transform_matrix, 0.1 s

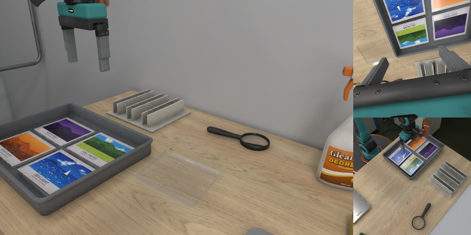R 632 35 249, 0 0 -100, 0 100 0, 109. Camera 278 -505 400, 71 56 -42, 63 -78 2
matrix: -1.000 0.000 0.000 0.632 0.000 1.000 0.000 0.035 0.000 0.000 -1.000 0.249; gripper: 0.109

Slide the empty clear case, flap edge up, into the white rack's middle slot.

matrix: -1.000 0.000 0.000 0.636 0.000 1.000 0.026 0.022 0.000 0.026 -1.000 0.245; gripper: 0.097
